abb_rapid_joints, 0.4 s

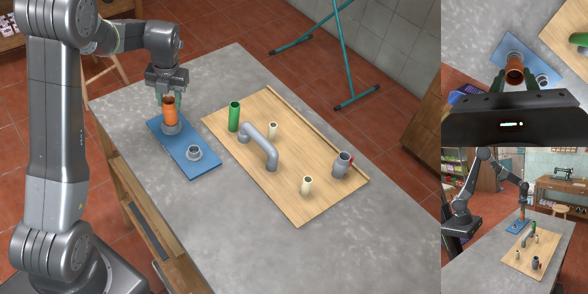R joints -25 39 82 0 58 0, 554 158 117, 0 0 -100, 42 -91 0, 40. Torso joints 447. Base. Camera -35 -462 958, 51 37 -77, 62 -79 3
MoveAbsJ [-25.0,39.2,82.4,-0.1,58.4,0.0], vmax, fine, tool0;
g_MoveTo 39.6;
Set_torso [447.4];
Set_base [0.0,0.0,0.0];

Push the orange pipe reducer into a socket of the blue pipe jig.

MoveAbsJ [-24.9,40.2,83.0,-0.1,56.7,-0.1], vmax, fine, tool0;
g_MoveTo 1.4;
Set_base [-0.2,-0.1,0.0];
